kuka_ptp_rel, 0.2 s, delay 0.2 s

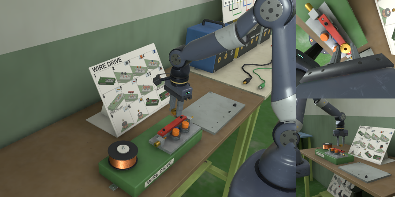R joints -5 28 95 0 57 -69, 471 32 138, 1 -1 -100, 96 -29 1, 31. Torso joints 530. Base. Camera -40 824 719, 55 -67 -49, -76 -65 4

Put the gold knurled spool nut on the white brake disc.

PTP_REL {A1 -6.17, A2 1.66, A3 -3.23, A4 0.00, A5 1.75, A6 2.42}
GRIP(0.0)
